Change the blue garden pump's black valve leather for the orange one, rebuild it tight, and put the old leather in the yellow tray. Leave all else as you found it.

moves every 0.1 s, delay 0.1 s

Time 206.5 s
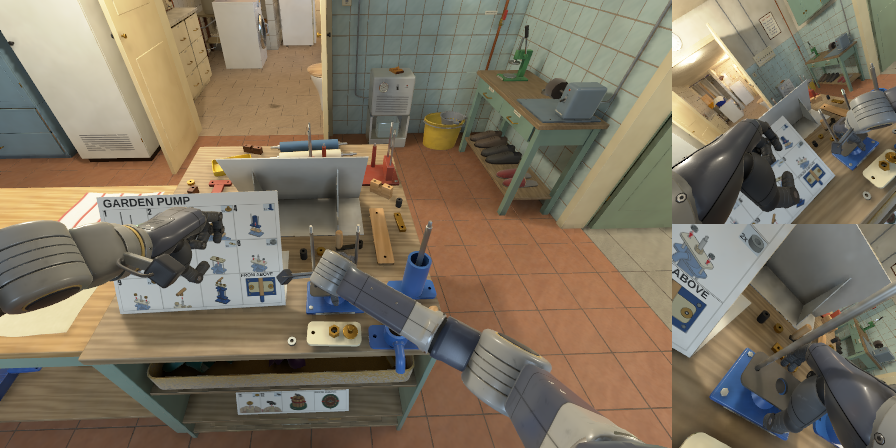C543 R504667369510599503496498600074t515502624i523591626m506591626r490540566l478539559e565616295 L454599335517595526478529407020t517477606i517428608m506457574r490460566l479461560e380546246 E500543

Rt500505500i500497500m500495500
R500498499t500505500
Rt500505500i500497500m500495500
Rt500505500i500497500m500495500
Ri500497500m500495500
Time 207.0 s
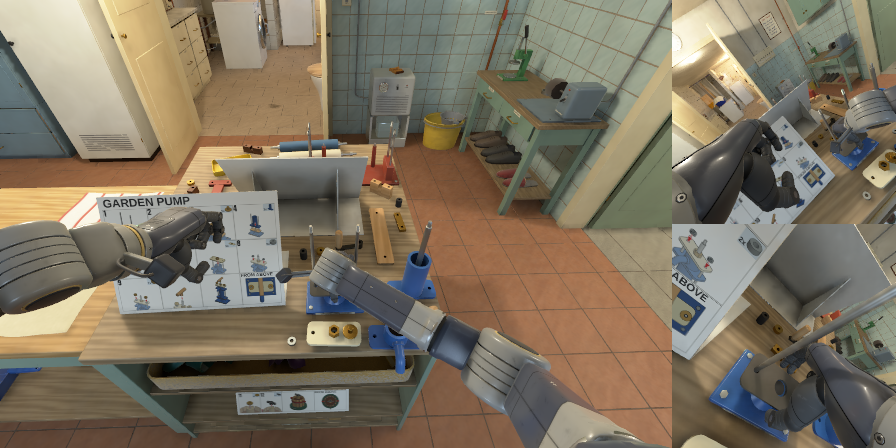C543 R503666369510599503497498600063t515508624i523588626m506585626r490540566l478539559e564615296 L454599335517595526478529407020t517477606i517428608m506457574r490460566l479461560e380546246 E500543

Rt499504500i500497500m500495500
Rt499504500i500496500m500499500
Rt500499500
Ri500496500
Ri500496500
Ri500496500
Rt500507500i500498500m500496499
Rt501519498i500493499m500490498r500500497l501501498
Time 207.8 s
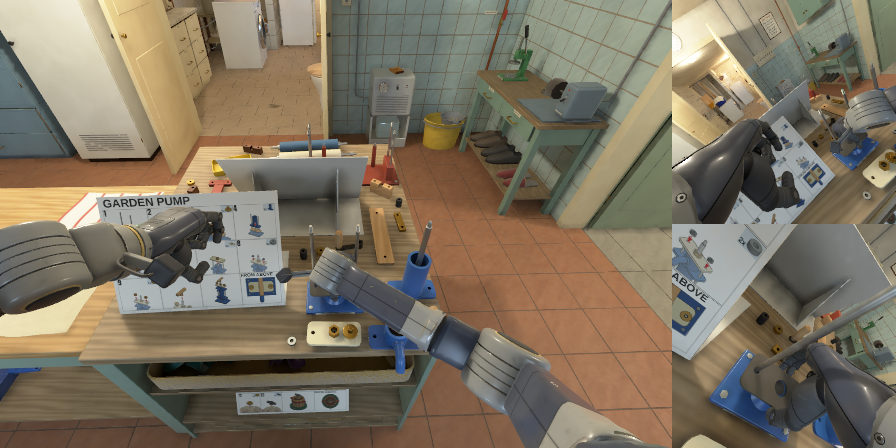C543 R503666369510599503497498600057t515510624i524581626m506582626r490540566l478539559e564615296 L454599335517595526478529407020t517477606i517428608m506457574r490460566l479461560e380546246 E500543

Rt502529495i499487498m500486496
R501499499t502530494i499485498m500485496r500500497l501501497
Rt502531493i499483497m500483495r500500497l500500498
Rt502531493i499484498m500483496r500500497l500500498
R501498499r500500497l500500498
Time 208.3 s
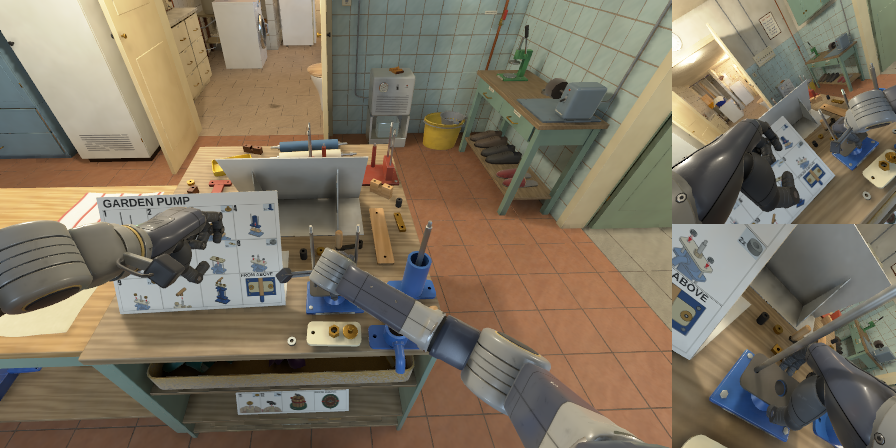C543 R503666369510599503497498600052t515513624i524580625m506580625r490540562l479540556e564615296 L454599335517595526478529407020t517477606i517428608m506457574r490460566l479461560e380546246 E500543

R501495499r500500497l500501498
R501488499
R501482499r500501497l500501498
R501480499
R501480499
